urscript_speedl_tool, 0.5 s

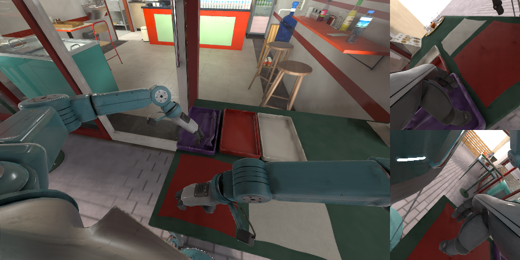R 3 463 128, 0 100 0, -98 1 21, 56, tips 15 11 124, 21 82 126, 4 83 125. L -30 467 387, -4 100 1, -98 -5 21, 60, tips 15 -9 124, 21 -84 125, 4 -84 125. Base. Head 28 46. Camera 535, 0 72 69, 100 0 0

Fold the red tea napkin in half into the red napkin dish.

speedl(in_tool([0.002, 0.006, 0.021, 0.00, 0.00, 0.00]), a=5) # right
rq_move(102) # right
set_thumb([0.000, 0.000, 0.000]) # right
set_index([0.000, 0.000, 0.000]) # right
set_middle([0.000, 0.000, 0.000]) # right
speedl(in_tool([0.069, -0.118, 0.003, 0.04, 0.00, 0.00]), a=5) # left
rq_move(105) # left
set_thumb([0.000, 0.002, 0.000]) # left
set_index([0.002, 0.000, 0.000]) # left
set_middle([0.000, 0.002, 0.000]) # left
set_base([0.000, 0.000, 0.000])
set_head([0.00, 0.00])
